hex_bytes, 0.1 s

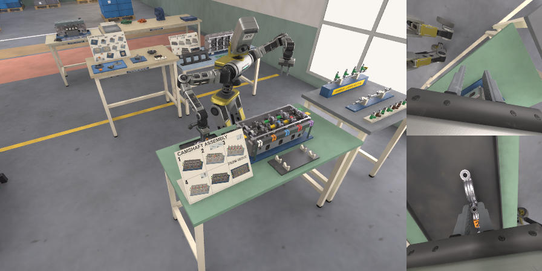R -29 1014 1224, 0 100 0, -47 0 88, 15. L 615 749 1697, 0 100 0, 91 0 -41, 34. Base. Camera 1042, -2 62 78, 100 3 0

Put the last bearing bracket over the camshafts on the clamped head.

7AC7CB72F7FE80387FFFF800800800800800800B10800800800
